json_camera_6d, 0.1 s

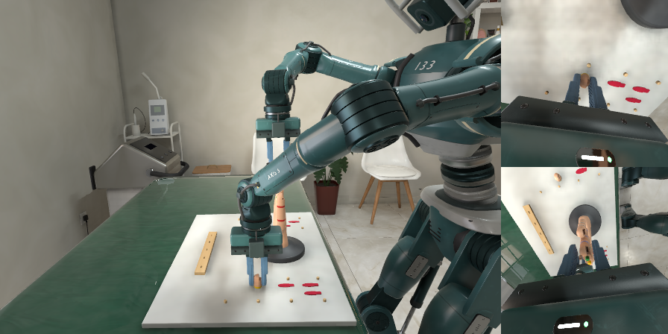R 74 -8 838, 4 97 23, 100 -3 -4, 28. L 16 254 720, 3 97 23, 100 -3 -2, 17. Base. Camera 452, -4 -97 -24
{"right": {"position": [0.074, -0.008, 0.838], "rotation": [0.032, -0.233, 0.972, 0.999, -0.030, -0.040], "gripper": 0.028}, "left": {"position": [0.016, 0.254, 0.720], "rotation": [0.009, -0.233, 0.972, 0.999, -0.029, -0.016], "gripper": 0.017}, "base": [0.000, 0.000, 0.000]}

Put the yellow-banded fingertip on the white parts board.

{"right": {"position": [0.073, -0.008, 0.838], "rotation": [0.032, -0.232, 0.972, 0.999, -0.030, -0.040], "gripper": 0.009}, "left": {"position": [0.016, 0.255, 0.721], "rotation": [0.009, -0.234, 0.972, 0.999, -0.030, -0.017], "gripper": 0.031}, "base": [0.000, 0.000, 0.000]}
